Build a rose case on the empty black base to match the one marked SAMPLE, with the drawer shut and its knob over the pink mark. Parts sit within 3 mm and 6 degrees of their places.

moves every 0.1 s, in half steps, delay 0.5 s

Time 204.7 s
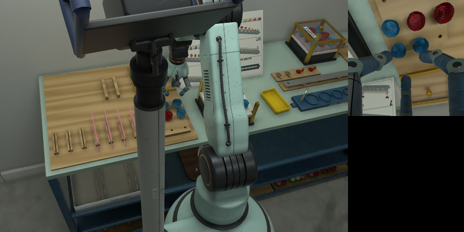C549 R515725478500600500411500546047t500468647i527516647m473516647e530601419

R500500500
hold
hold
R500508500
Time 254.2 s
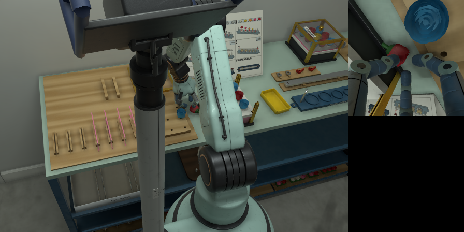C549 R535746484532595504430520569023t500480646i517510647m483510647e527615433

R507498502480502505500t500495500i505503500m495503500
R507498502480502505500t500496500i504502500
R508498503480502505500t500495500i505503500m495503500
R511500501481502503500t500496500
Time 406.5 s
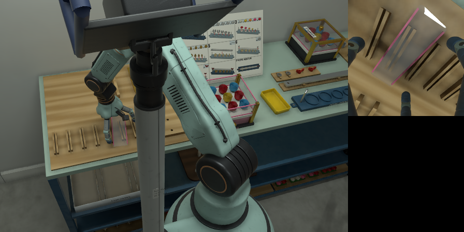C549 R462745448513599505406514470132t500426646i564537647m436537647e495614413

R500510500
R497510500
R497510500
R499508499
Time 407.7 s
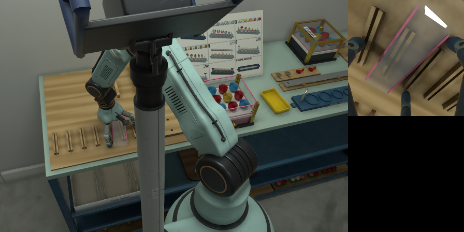C549 R462750448513599505406514470132t500426646i564537647m436537647e494617415

R510500502
R508500503
R508500503
R510500502
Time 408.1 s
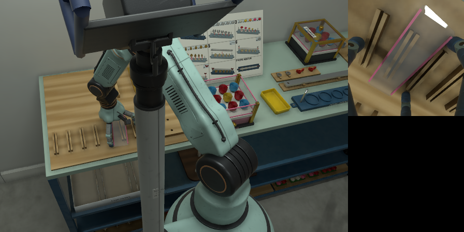C549 R464750449513599505406514470132t500426646i564537647m436537647e495617416

R508500500
R506500500
R504500502
R504502502
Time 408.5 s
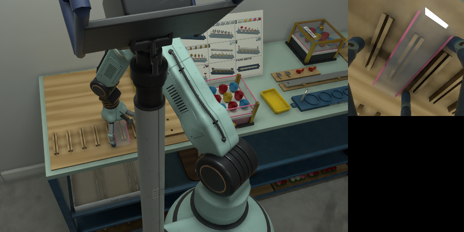C549 R465750449513599505406514470132t500426646i564537647m436537647e495616416

hold
hold
hold
hold
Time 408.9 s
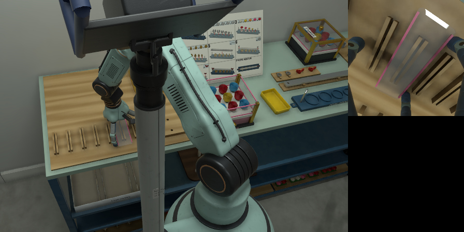C549 R467750450513599505406514470132t500426646i564537647m436537647e496616416

R503500500
R504500502
R504498502
R504498502
R506500503
R506500503
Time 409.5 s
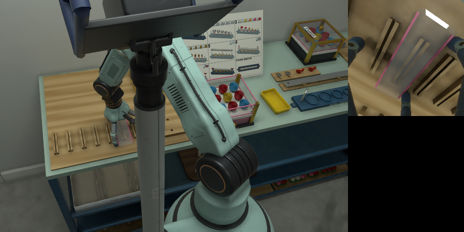C549 R468750450513599505406514470132t500426646i564537647m436537647e496616416

R504500502
hold
R501500501
R501500501
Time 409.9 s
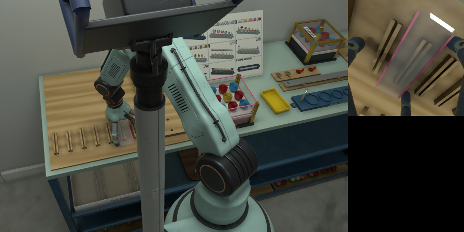C549 R469750450513599505406514470132t500426646i564537647m436537647e497615416

hold
hold
hold
R499500499
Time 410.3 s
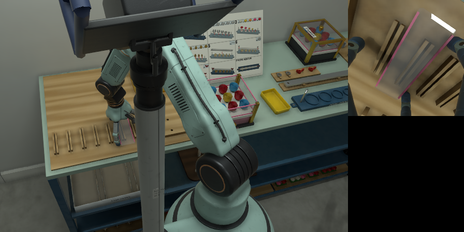C549 R469750450513599505406514470132t500426646i564537647m436537647e497615417

R496500498
hold
R497500500
hold
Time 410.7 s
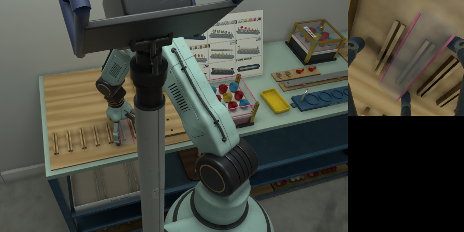C549 R470750451513599505406514470132t500426646i564537647m436537647e498615417

R499500499
hold
hold
R500500500499500499500
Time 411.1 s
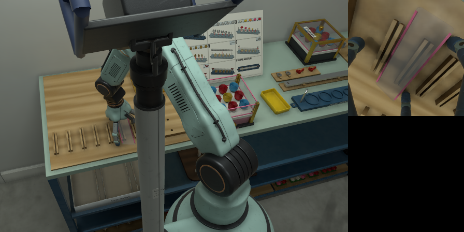C549 R469750450513599505406514470132t500426646i564537647m436537647e497615417

R499500501500500492500
R499498501505500485500
R497496500507500480500
R499496501507500480500
R501496501507500480500
R501496501507500480500
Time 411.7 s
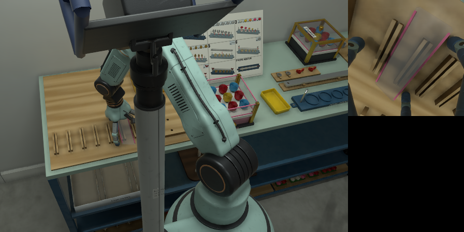C549 R469750450514599504406515470132t500426646i564537647m436537647e497616417

R501498501506500483500
R503498503505500487500
R500500500499500501500
hold
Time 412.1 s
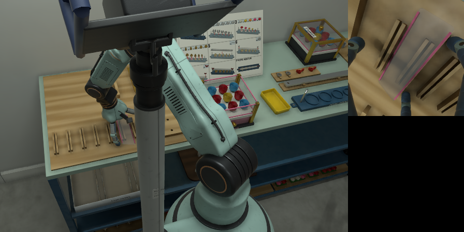C549 R469749451528596509409529471132t500426646i564537647m436537647e493618415

hold
hold
hold
hold
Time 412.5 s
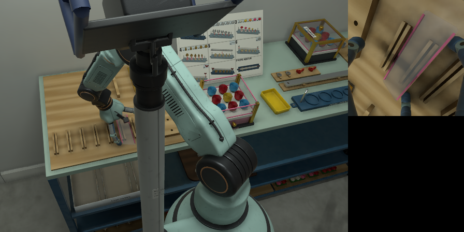C549 R469749451536593511412538472132t500426646i565537646m436536647e490621415

hold
R501498499501500499500
R503496500
R504496502503500500500
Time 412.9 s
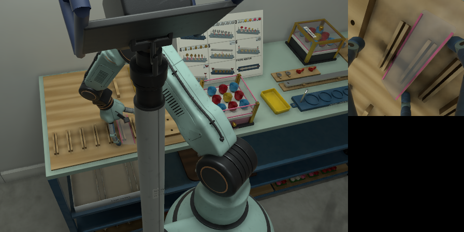C549 R469749451535593511411536472132t500426646i565537646m436536647e490620415

R504498502
R506498500501500499500
R507498502
R508498503
R507498505499500499500
R506498503
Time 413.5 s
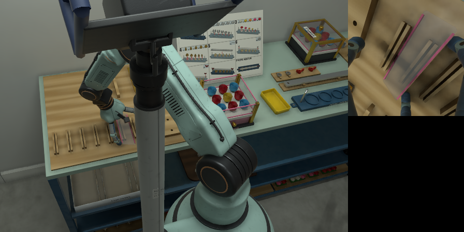C549 R470748451535593512411537472132t500426646i565537646m436537647e490620414

R507500502
R506498500
R504496502
R504496502
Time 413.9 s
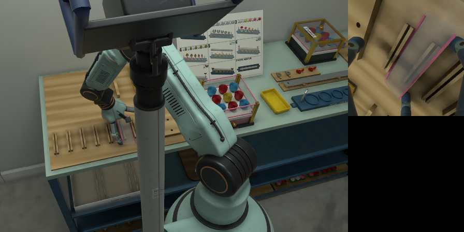C549 R471748452536593513412538472132t500426646i565537646m436537647e491619415

R506496500t500501500i499500500
R506496500
R506496503t500502500i498499500m501499500
R506496503t500501500
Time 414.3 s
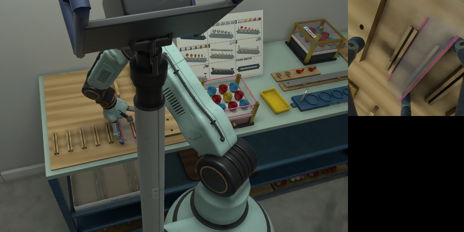C549 R472747452536592512412538472132t500426646i565537646m436537647e491619415

R507496502t500502500i498499500m502499500
R506496500t500504501i494497501m506497501
R504496502t500501500i499499500m501499500
R501496501501500501500
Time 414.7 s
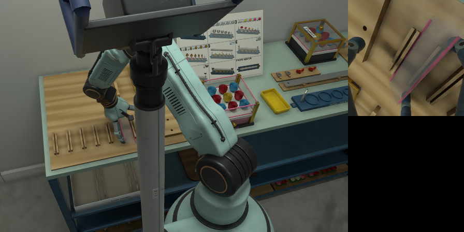C549 R474746452536592512412538472131t500427646i564537647m436537647e492618415

hold
R500500500
hold
Rt500503500i498499500m503499500
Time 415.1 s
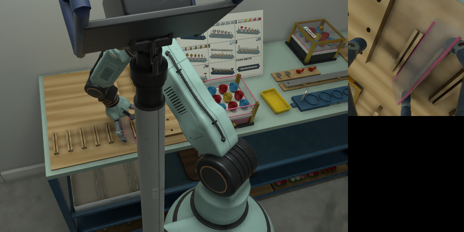C549 R475746453536592512412538472126t500429647i561535647m439535647e493617415

R501498501499500501500t500504501i494497501m506497501
Rt500501500i498499500m502499500
R501498501499500501500t500503500i496498500m504498500
R499498501498500504500t500506500i494496500m506497500
R497498500t500510500i491495500m509495500
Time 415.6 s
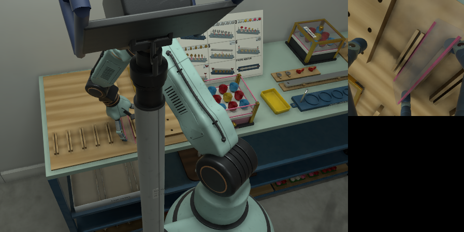C549 R475745453536593513412538472125t500429646i561535647m439535647e494617414

R499498499500500503500t500510500i490494500m509494500
R499500499498500504500t500508500i490494500m509494500
R500500500498500504500t500506500i494497500m509494500
R500500500498500504500t500505500i491495500m510494500
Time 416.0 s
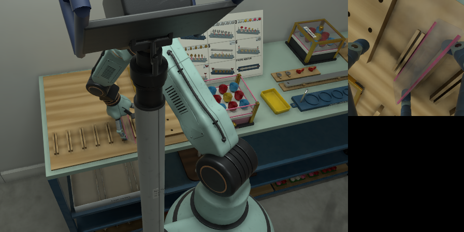C549 R475745453534593512411536472116t500433647i556533647m444533647e494616415

R499498501498500504500t500506500m510494500
R499498501498500504500t500508500i490494500m510495500
R500498500498500504500t500511500
R500500500498500504500t500512500i491495500m505497500
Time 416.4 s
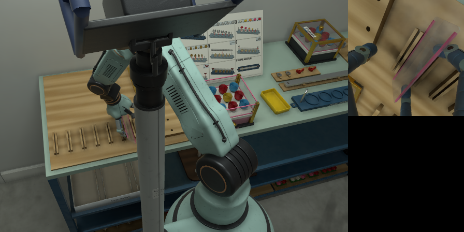C549 R475745453531594511410533471089t500445647i544525647m456525647e495615415

R500500500498500504500t500512500i493496500m505497500
R500500500498500504500t500512500m505497500
R501498501498500504500i495497500m505497500
Rt500506500i495497500m505497500
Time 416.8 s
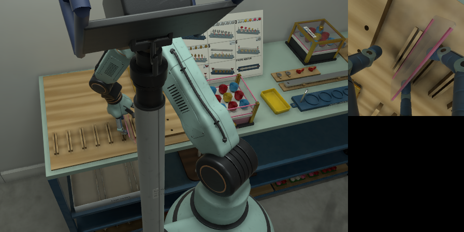C549 R474744453528595510409530471067t500455647i535520647m467520647e497614415

R500500500500500503500t500506500i495497500m505497500
R499502499498500504500t500506500i495497500m505497500
Rt500506500i495497500m505497500
Rt500503499i496497498m504497498
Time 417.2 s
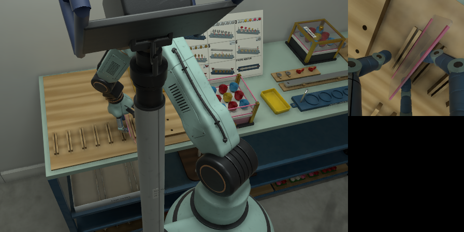C549 R474744453525596509408527471047t500469647i528516647m472516647e498613415

Rt500509497i488493495m512493495
Rt500501500i499499500m502499500
Rt500499501
Rt500498501i503502502m497502502
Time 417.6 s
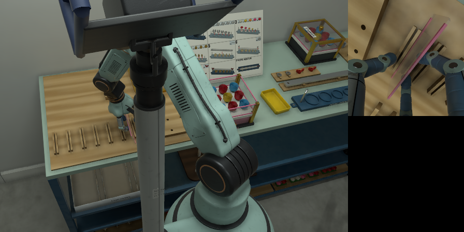C549 R474744453523597508408525471035t500476647i523513647m477513647e498613415

R500500500500500503500t500502499i498499499m502499499
R500500500498500507500t500509496i489494495m511494495
R501500499497500508500t500502499i497498499m503498499
R501500499497500508500t500507497i490494495m510494495
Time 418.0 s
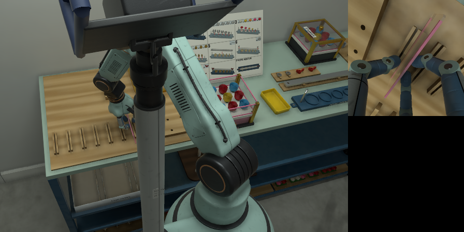C549 R474744453523597508408525471024t500480646i517510646m483510646e498613415

R500500500498500507500t500498503i503502503m497502503
R500500500498500504500t500503499i496498498m504498498
Rt500495502i505503503m495503503
Rt500505498i494496497m506496497
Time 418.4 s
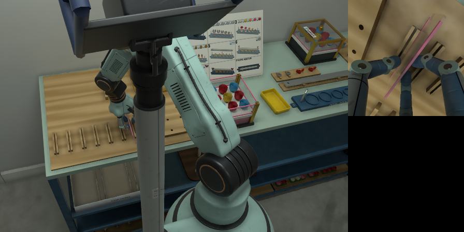C549 R474744453520598507407521470012t500485644i512507644m488507644e500612415

Rt500501502i501501503m499501503
Rt500501502
Rt500496502i501500503m499500503
Ri498498501m502498501
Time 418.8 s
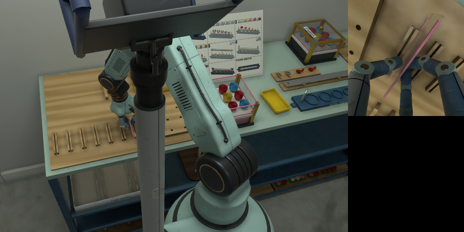C549 R474744453516599506406517470010t500486644i510506644m490506644e501612416

Ri496498500m504498500
Ri495498500m505498500
Ri495498500m505498500
Ri496497500m504497500
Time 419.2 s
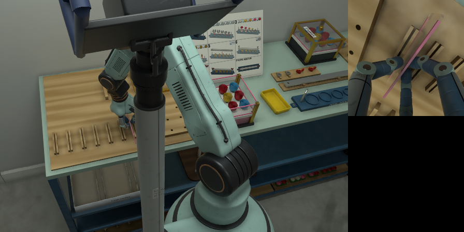C549 R474744453516599506406517470011t500486647i511507646m489507646e501612416

Rt500509496i490494493m511494493
Rt500505500i497498499m503498499
Rt500501500i496499498m504499498
Rt500507496i486493492m514493492
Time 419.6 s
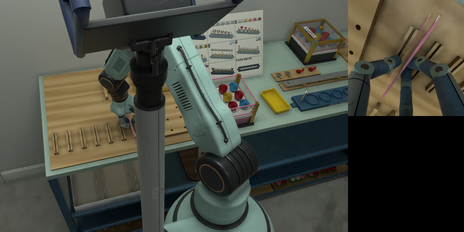C549 R474744453516599506406517470007t500483647i507505647m493504647e501612416

Rt500515491i477488483m523487483
Rt500519488i473485477m527485477
Rt500518489i473486478m527486478
hold
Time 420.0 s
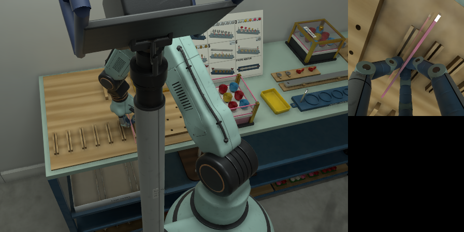C549 R474744453516599506406517470003t500486646i507503647m494503647e501612416

hold
Rt500517490
hold
hold
hold
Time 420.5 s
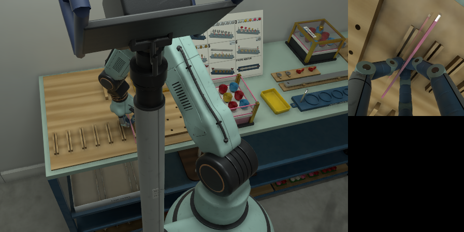C549 R474745453516599506406517470000t500488645i505501646m495501646e501612416

Rt500516491i475487480m525487480
Rt500513493i478489484m522489484
Rt500512494i480490486m520490486
Rt500510495i482491488m518491488
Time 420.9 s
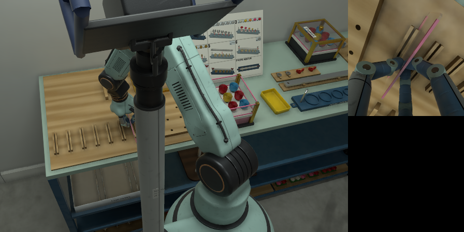C549 R474745453516599506406517470000t500488645i505501646m495501646e501612416

R500498500t500509495i483492489m517492489
R499496499t500509496i484492490m516492490
R500496497i484493490m516493490
R500494497t500508496i485493490m515493490
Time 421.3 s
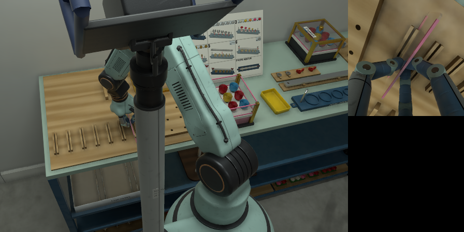C549 R474744453516599506406517470000t500488645i505501646m495501646e501612416

R499492499i485493491
R497492500m515493491
R497492500t500508496m514493491
R499490501
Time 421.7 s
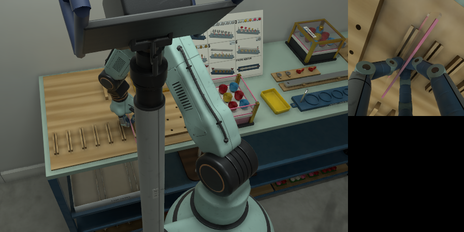C549 R474744452516599506406517470000t500487645i506501647m495501647e501611415

R499490501i486494491
R500490500
hold
hold
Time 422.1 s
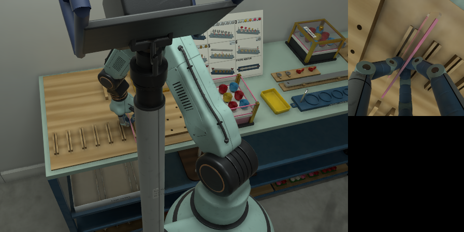C549 R474743452516599506406517470000t500487645i506501647m495501647e501610415

hold
R500490500
R503478500499500501500m514494491
R508468503497500503500
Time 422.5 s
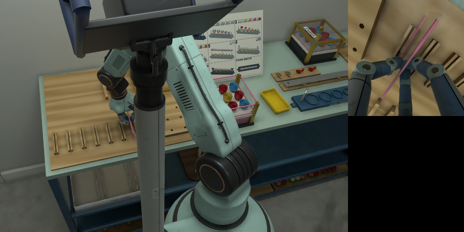C549 R474741452516599506406517470000t500487645i505501647m495501647e502609414

R517460506496500504500
R531458510496500504500
R545462513496500504500
R555470515496500504500
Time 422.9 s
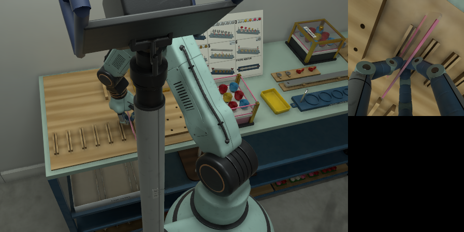C549 R474740452516599506406517470000t500487645i505501647m495501647e502609413

R559474517496500504500
R559476517496500504500
R557476515496500504500
R556476517494500503500
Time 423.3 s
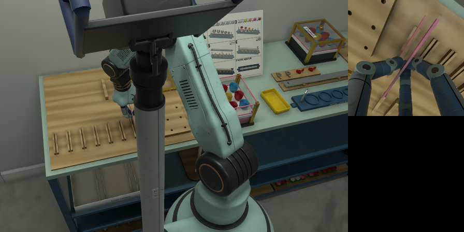C549 R477732453513599503406514469000t500487645i506501647m495501647e508604411

R556478517494500503500
R557476518496498504500
R560474516496500504500
R559474517496500504500
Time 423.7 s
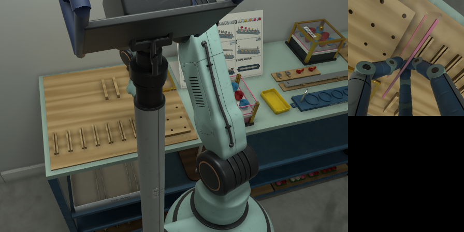C549 R489726457510600500405509469000t500487645i506501647m495501647e517599410

R557474518496500504500
R557476518497500503500
R560478518497500503500
R562480517497500503500
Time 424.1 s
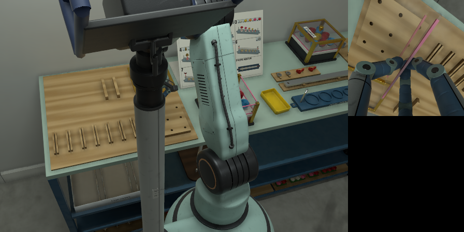C549 R502721461507600496405505468000t500487645i506501647m495501647e525596409

R560484516497500503500
R562484517
R562482517497500500500
R562482517
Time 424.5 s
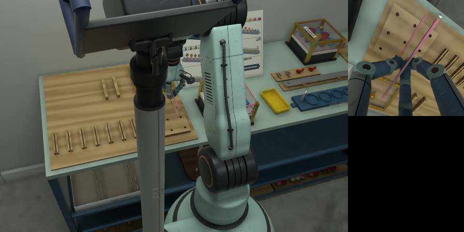C549 R514715465503600493405501468000t500487645i506501647m495501647e531593408

R563486518
R560492518499500501500
R560496518
R553504517
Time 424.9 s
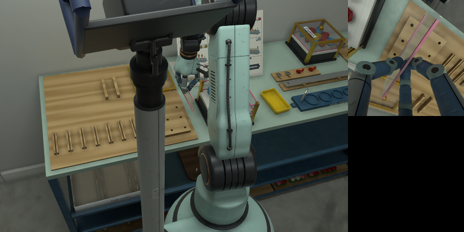C549 R527711468501600491405498468000t500487645i506501647m495501647e537593408

R545510513
R529516508
R513520505
R501512501
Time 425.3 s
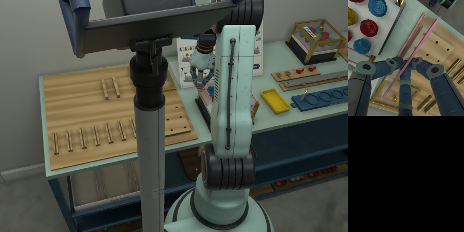C549 R541708473500599489405497468000t500487645i506501647m495501647e541593410

hold
hold
R500500500
hold
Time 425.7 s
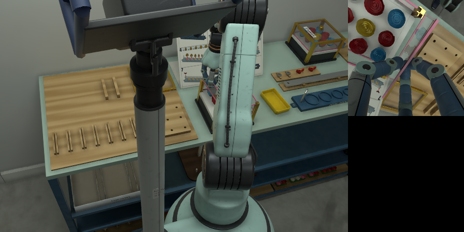C549 R550710475500599489405496468000t500487645i506501647m495501647e545595413

R500502500501500501500
R500504497503500503500
R500504497504502504500
R500502500
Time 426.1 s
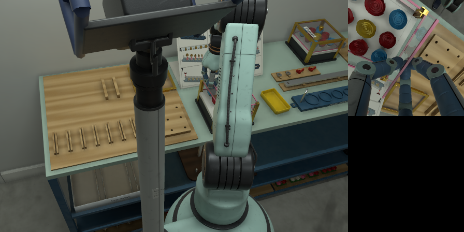C549 R551711476500599489405497468000t500487645i506501647m495501647e545596414

hold
hold
hold
R500502500
R501504501499500501500
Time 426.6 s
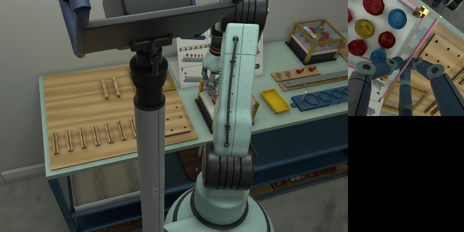C549 R551712475498600491405495469000t500487645i506501647m495501647e545595414

R501508501
R500510500497500500500
R500510500
R500504503
R498500504
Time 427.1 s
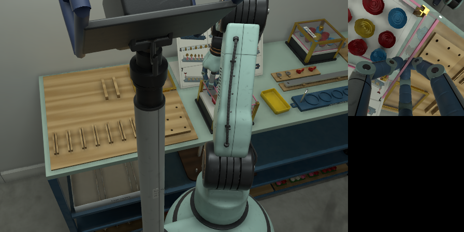C549 R551713476497600491405495469000t500487645i506501647m495501647e545596414

R498500504
R500502503503500500500
R500502500504500502500
R500502497
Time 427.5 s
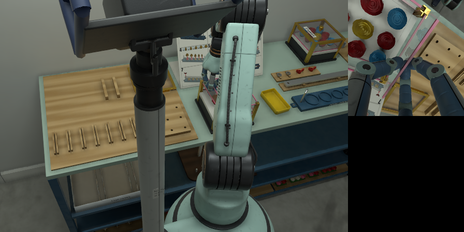C549 R551714476497599490405494469000t500487645i506501647m495501647e545597416

R500504500
R500506500503500500500
R500508500
R501506499
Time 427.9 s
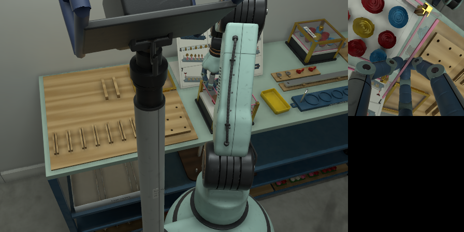C549 R551715477497600490405494469000t500487645i506501647m495501647e545597416

hold
hold
hold
R500502500
